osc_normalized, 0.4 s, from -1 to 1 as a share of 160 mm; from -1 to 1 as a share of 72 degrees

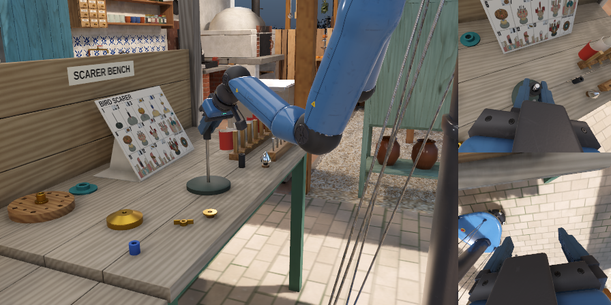R 242 -704 126, 0 0 -100, 0 -100 0, 94. L 565 -151 192, 58 -40 -71, -56 -83 0, 22. Base. Camera 77 982 464, 33 -90 -27, -94 -34 -2

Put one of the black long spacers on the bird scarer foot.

[0.000, 0.000, 0.000, 0.000, 0.000, 0.000, -1.00, 0.003, 0.002, -0.063, 0.000, 0.000, 0.000, 0.74, 0.000, 0.000, 0.000]
